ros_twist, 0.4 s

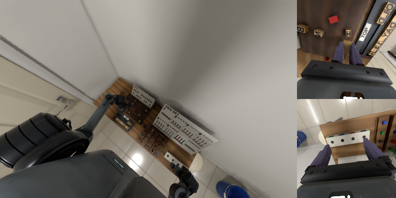R 160 -259 138, 0 0 -100, 0 100 0, 94. L 273 354 74, -4 0 -100, -99 -11 4, 21. Base. Head 37 69. Camera 205 34 970, 29 22 -93, 60 -80 0

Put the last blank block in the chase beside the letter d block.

right_twist: {linear: {x: 0.000, y: 0.000, z: 0.000}, angular: {x: 0.00, y: 0.00, z: 0.00}}
right_gripper: {position: 0.094}
left_twist: {linear: {x: -0.157, y: -0.117, z: -0.043}, angular: {x: -0.01, y: 0.26, z: -0.25}}
left_gripper: {position: 0.012}
cmd_vel: {linear: {x: 0.000, y: 0.000}, angular: {z: 0.000}}
head: {pan: 0.00, tilt: 0.00}
